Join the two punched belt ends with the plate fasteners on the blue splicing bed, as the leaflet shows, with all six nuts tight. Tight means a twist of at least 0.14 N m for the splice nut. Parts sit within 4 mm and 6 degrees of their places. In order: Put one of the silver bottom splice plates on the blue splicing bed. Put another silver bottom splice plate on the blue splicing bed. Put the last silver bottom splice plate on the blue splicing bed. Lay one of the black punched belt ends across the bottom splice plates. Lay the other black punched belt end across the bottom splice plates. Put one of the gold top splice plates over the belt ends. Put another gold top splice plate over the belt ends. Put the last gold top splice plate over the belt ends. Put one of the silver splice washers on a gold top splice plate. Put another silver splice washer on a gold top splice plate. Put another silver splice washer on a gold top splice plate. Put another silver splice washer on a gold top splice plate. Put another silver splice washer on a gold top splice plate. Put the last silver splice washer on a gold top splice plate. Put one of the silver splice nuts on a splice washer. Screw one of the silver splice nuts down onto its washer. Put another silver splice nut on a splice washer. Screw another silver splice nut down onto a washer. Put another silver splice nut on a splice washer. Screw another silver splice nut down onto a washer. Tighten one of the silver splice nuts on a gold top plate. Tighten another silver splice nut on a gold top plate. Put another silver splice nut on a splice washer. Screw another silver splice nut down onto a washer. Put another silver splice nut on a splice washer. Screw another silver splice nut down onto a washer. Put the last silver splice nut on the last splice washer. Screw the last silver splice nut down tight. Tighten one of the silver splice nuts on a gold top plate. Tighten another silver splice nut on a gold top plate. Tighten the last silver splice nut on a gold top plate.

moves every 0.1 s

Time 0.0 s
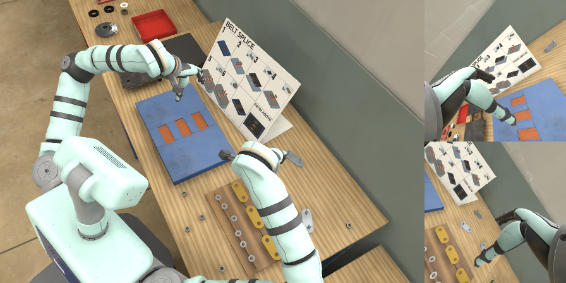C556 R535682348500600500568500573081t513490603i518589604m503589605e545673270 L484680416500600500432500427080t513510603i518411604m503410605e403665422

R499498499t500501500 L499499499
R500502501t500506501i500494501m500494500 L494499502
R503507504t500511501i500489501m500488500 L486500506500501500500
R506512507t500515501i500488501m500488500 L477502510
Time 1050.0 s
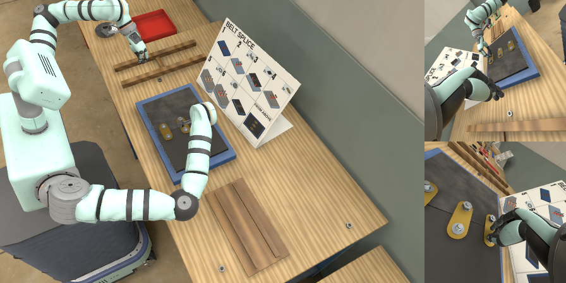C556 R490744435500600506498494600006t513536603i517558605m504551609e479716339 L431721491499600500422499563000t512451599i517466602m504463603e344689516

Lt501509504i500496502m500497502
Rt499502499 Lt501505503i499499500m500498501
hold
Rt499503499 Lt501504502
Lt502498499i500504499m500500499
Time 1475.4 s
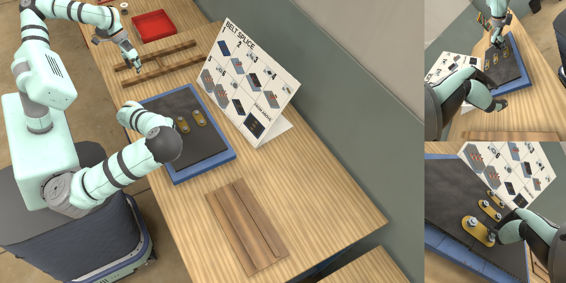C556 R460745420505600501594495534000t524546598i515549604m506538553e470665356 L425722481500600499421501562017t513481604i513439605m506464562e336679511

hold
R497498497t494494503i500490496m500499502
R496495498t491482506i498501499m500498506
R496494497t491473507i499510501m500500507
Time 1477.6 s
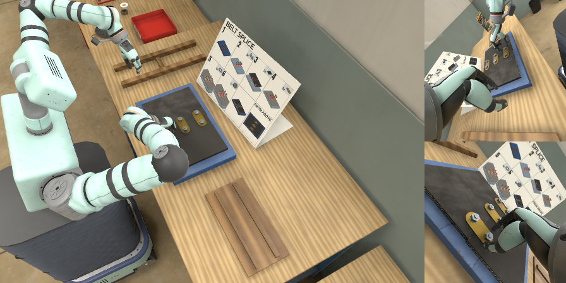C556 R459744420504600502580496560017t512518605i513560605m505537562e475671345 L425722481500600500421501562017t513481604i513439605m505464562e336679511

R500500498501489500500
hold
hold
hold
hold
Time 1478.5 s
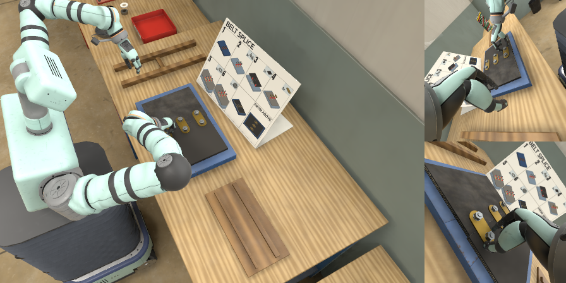C556 R459745420503600503572495570017t512518605i513560605m505537562e476673342 L425722481500600500421501562017t513481604i513439605m505464562e336679511

hold
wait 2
Rt500505500i500494500
hold
Rt500505500i500494500
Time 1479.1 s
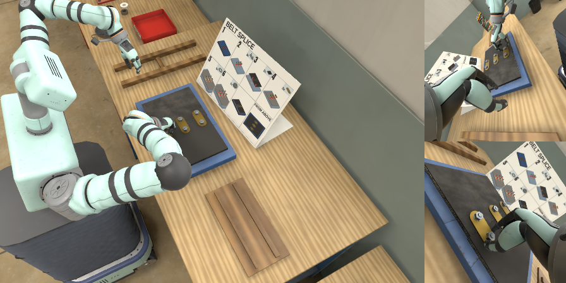C556 R459745420503600503572495569014t512520605i513557606m505537562e476673342 L425722481500600500421501562017t513481604i513439605m505464562e336679511

Rt500505500i500494500
Rt500504500i500494500
Rt500505500i500498500
Rt500504499i500493498
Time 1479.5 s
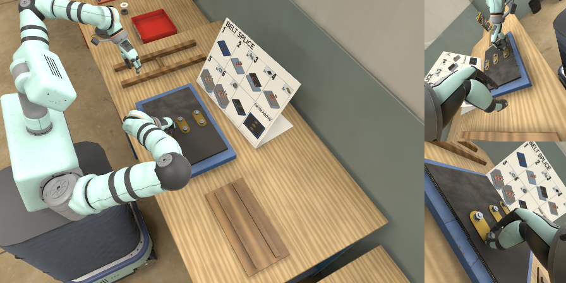C556 R459745420503600503572495569007t513525605i513553606m506536561e476673342 L425722481500600500421501562017t513481604i513439605m506464562e336679511

Rt501507498i501490497m499500499
Rt501508498i501489497m499500498
Rt501509498i501488497
Rt501510497i501488496m499500497
R499499498t501511497i502487496
Rt501512496i502486495m500500498
hold
Rt501514495i502484494m500500498
R499499498500501500500t501515495i502483493
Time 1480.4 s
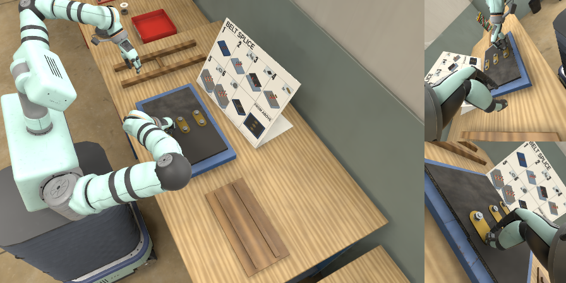C556 R459745420503600503572495569005t513527604i514551606m506537558e476673342 L425722481500600500421501562017t513481604i513439605m506464562e336679511

R499500498500503500500i502482493m499500498
R499500498501504499500t501516494i502481492m499500498
R499500498501504499500t502517494i503480492m499500498
R499500498501504499500t502518493i504479491m499500498
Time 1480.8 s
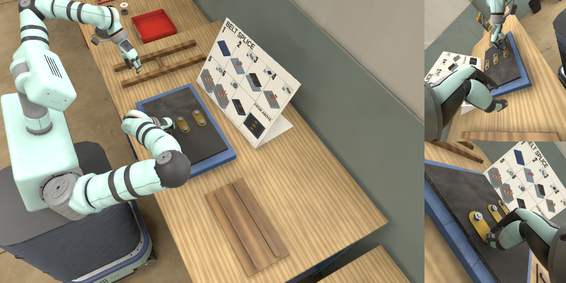C556 R459745420504600504575494566005t512527604i513551606m507538556e476673344 L425722481501600500421501562017t513481604i513439605m506464562e336679511

R499500498501505499500t503519493i504478490m499500498
R499500498501505499500t503520493i504477490
R499500498501505499500
R499500498500504499500
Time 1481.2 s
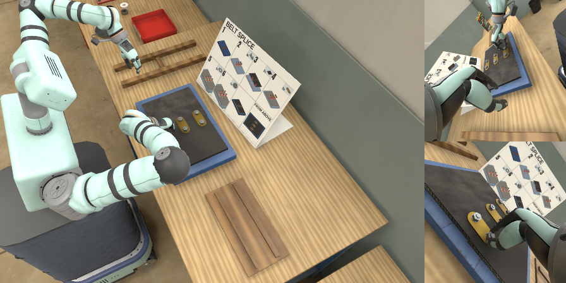C556 R459745420506600505580493560004t511528604i513551606m506538555e475672346 L425722481500600500421501562017t513481604i513439605m505464562e336679511

Rt504521492i504476489m499500498
hold
hold
hold
hold
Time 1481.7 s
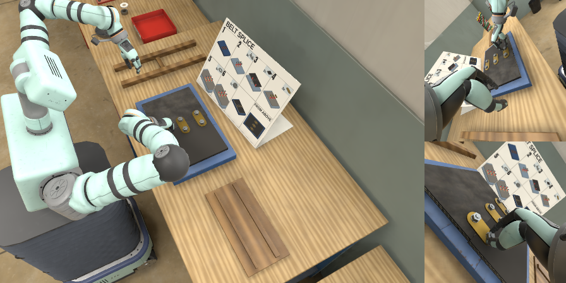C556 R459745420506600504581492559004t511528604i514551606m505538553e475671347 L425722481500600500421501562017t513481604i513439605m505464562e336679511

hold
hold
hold
hold
hold
hold
Rt505520492
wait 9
R499500499500502500500t506520492
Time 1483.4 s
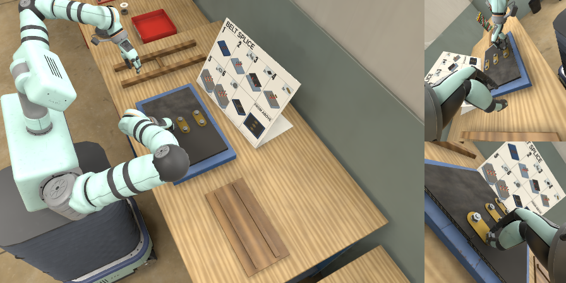C556 R459745420506600504581493558004t512528604i514551606m506538552e475671347 L425722481500600500421501562017t513481604i513439605m506464562e336679511

R499500499500504500500
R499500499501504499500
R499500499501504499500
R499500499500505500500
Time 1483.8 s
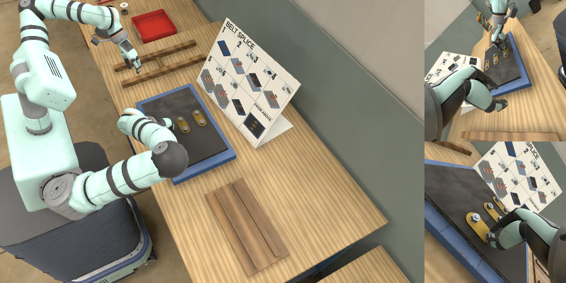C556 R459745420507600504584492553004t512528604i514551606m505538552e474670349 L425722481500600500421501562017t513481604i513439605m505464562e336679511

R499500499500505500500
R499500499500505500500
R499500499500504500500
R499500498500503500500
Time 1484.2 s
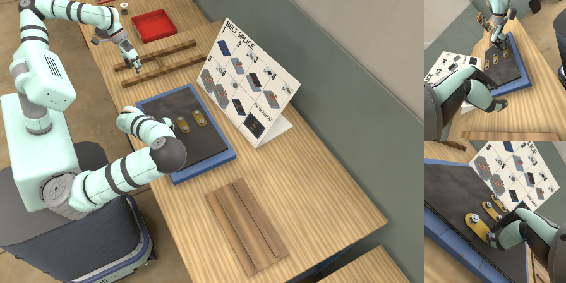C556 R459745420507600504587492548004t511528604i515551606m506538552e473669351 L425722481500600500421501562017t513481604i513439605m506464562e336679511

hold
Rt508520492
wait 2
R499500499500501500500
R499500499500502500500
